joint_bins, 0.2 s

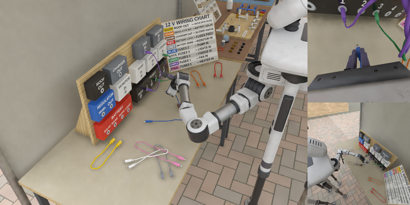R joints -64 75 91 126 122 63 108, 745 -79 67, 53 -36 -77, 1 -90 43, 12. Torso joints 657. Base. Camera 145 1166 1051, 39 -69 -61, -88 -46 -4

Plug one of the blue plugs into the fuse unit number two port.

131 128 127 125 127 127 129 1 128 128 128 128
